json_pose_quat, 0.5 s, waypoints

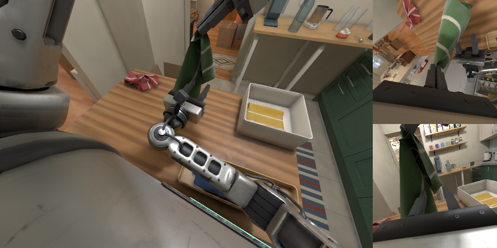R 416 157 1085, 100 -3 8, -3 -100 -1, 42. L 448 176 1230, -31 65 -69, -67 -67 -33, 2. Base. Head 29 54. Camera 104 35 1339, 51 28 -81, 48 -88 0
{"right": {"position": [0.416, 0.157, 1.085], "rotation": [0.010, 0.678, -0.013, 0.735], "gripper": 0.042}, "left": {"position": [0.448, 0.176, 1.230], "rotation": [0.282, -0.870, 0.297, 0.274], "gripper": 0.002}, "base": [0.000, 0.000, 0.000], "head": [0.500, 0.948]}

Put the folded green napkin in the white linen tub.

{"right": {"position": [0.454, 0.152, 1.089]}, "left": {"gripper": 0.000}}
